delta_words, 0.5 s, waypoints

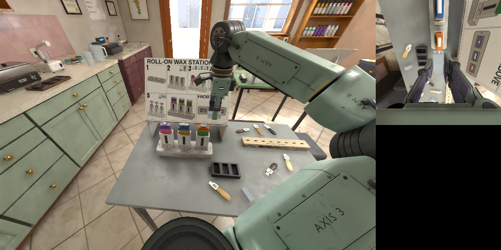R 105 282 404, 0 100 0, 10 0 100, 22. Base. Camera 536, 0 65 76, 100 0 0

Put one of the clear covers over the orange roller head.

R left 5 up 1 away 3 close 22 B500500500
